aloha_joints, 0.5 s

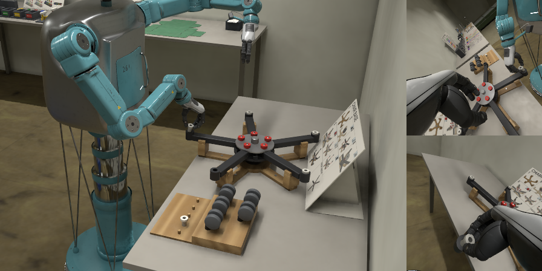R joints 32 -1 -69 100 14 -82 49, 309 139 129, -23 9 -97, 85 51 -15, 18, tips 16 29 124, 24 62 126, 6 61 126. L joints 106 67 -99 86 126 -73 -61, 471 343 366, 0 0 -100, -26 97 0, 36, tips 15 -21 124, 24 -72 125, 6 -72 125. Torso joints 387. Base. Camera 864 -1445 941, -27 85 -46, 95 31 2
[1.843, 1.175, -1.720, 1.498, 2.202, -1.274, -1.067, 0.37, 0.015, -0.021, 0.124, 0.024, -0.072, 0.125, 0.006, -0.072, 0.125, 0.563, -0.025, -1.212, 1.740, 0.237, -1.438, 0.857, 0.19, 0.016, 0.029, 0.124, 0.024, 0.062, 0.126, 0.006, 0.061, 0.126, 0.387, 0.000, 0.000, 0.000]

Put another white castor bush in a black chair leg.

[1.843, 1.175, -1.720, 1.498, 2.202, -1.274, -1.066, 0.38, 0.015, -0.022, 0.124, 0.024, -0.072, 0.125, 0.006, -0.072, 0.125, 0.559, -0.022, -1.213, 1.734, 0.235, -1.429, 0.856, 0.00, 0.016, 0.035, 0.123, 0.023, 0.058, 0.124, 0.006, 0.056, 0.124, 0.387, 0.000, 0.000, 0.000]
